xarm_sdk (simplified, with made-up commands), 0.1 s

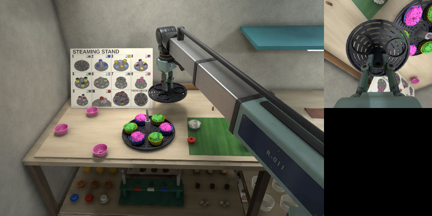R 638 -596 961, 0 -1 -100, 32 95 -1, 23. Base. Camera 272 268 1456, 35 -76 -55, -91 -40 -3
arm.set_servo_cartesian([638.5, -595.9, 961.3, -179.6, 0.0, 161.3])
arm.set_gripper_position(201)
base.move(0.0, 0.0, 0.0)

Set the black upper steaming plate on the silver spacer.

arm.set_servo_cartesian([645.9, -531.8, 988.9, -179.8, -0.2, 147.8])
arm.set_gripper_position(64)
base.move(0.0, 0.1, 0.0)
